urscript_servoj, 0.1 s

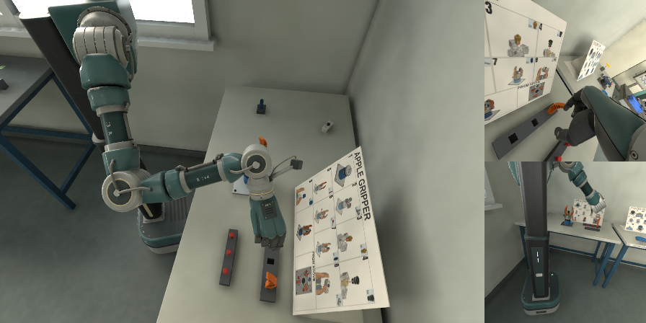R joints -4 49 17 100 9 -98 69, 391 -579 979, -6 -7 -100, 13 -99 6, 23, tips 15 20 125, 15 74 126, 6 43 74, -10 40 66, -22 39 59. Torso joints 814. Base. Camera 269 -827 1653, 12 60 -79, 98 -21 -1
servoj([-0.0692, 0.8593, 0.2989, 1.7477, 0.1622, -1.7122, 1.2075])
rq_move(193)
set_thumb([0.015, 0.020, 0.125])
set_index([0.015, 0.074, 0.126])
set_middle([0.006, 0.043, 0.074])
set_ring([-0.010, 0.040, 0.066])
set_little([-0.022, 0.039, 0.059])
set_torso([0.814])
set_base([0.000, 0.000, 0.0000])

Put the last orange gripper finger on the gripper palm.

servoj([0.0422, 0.8465, 0.3109, 1.5650, 0.1123, -1.7421, 1.3016])
set_ring([-0.010, 0.040, 0.065])
set_little([-0.021, 0.039, 0.059])
set_base([0.000, 0.000, 0.0002])
